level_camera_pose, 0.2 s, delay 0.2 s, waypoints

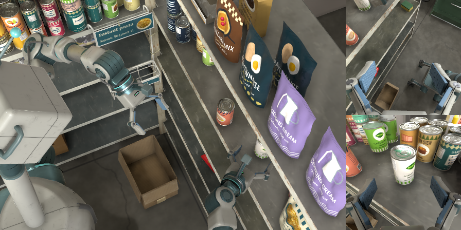R 205 1358 645, 54 34 77, 82 0 -57, 96. L -93 1280 727, 55 71 -43, -61 -1 -79, 96. Base. Camera 2419, -3 86 50, 100 3 0
R551840411554534577582500443096 L477820432555571457439499421096 B500500500

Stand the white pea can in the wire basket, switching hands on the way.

R552840413554534577582500443096 L477820432556571457439499421096
